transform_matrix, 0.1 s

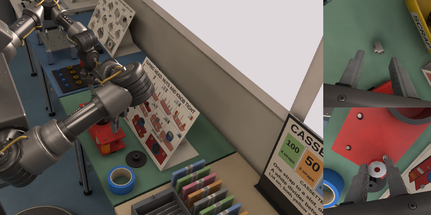R 447 -33 124, 0 0 -100, 68 74 -1, 26. L 487 286 64, 11 -2 -99, 70 -71 9, 39. Camera 105 -903 1064, 40 63 -66, 87 -49 6
right matrix: -0.737 0.676 -0.004 0.447 0.676 0.737 -0.003 -0.033 0.001 -0.005 -1.000 0.124; gripper: 0.026
left matrix: 0.707 0.699 0.108 0.487 0.705 -0.709 -0.023 0.286 0.061 0.092 -0.994 0.064; gripper: 0.039

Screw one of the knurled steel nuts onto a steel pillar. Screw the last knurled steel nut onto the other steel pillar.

right matrix: -0.737 0.676 -0.005 0.447 0.676 0.737 -0.002 -0.033 0.002 -0.005 -1.000 0.124; gripper: 0.000
left matrix: 0.952 0.305 -0.030 0.497 0.305 -0.952 0.002 0.284 -0.028 -0.011 -1.000 0.066
